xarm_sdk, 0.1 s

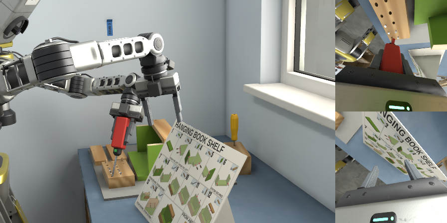R 482 -329 308, 17 0 -98, 85 -50 15, 72. L 416 19 168, -37 -41 -84, 82 -56 -9, 42. Base. Camera 150 -1550 613, 26 94 -22, 96 -27 -3
right.set_servo_cartesian([481.9, -329.3, 307.9, 171.4, -5.1, 60.3])
right.set_gripper_position(554)
left.set_servo_cartesian([415.9, 18.6, 168.4, -173.6, 32.8, 59.3])
left.set_gripper_position(323)
base.move(0.0, 0.0, 0.0)

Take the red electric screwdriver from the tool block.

right.set_servo_cartesian([481.9, -329.4, 308.0, 171.4, -5.1, 60.3])
left.set_servo_cartesian([406.6, 10.5, 173.6, -175.5, 27.5, 58.3])
left.set_gripper_position(247)
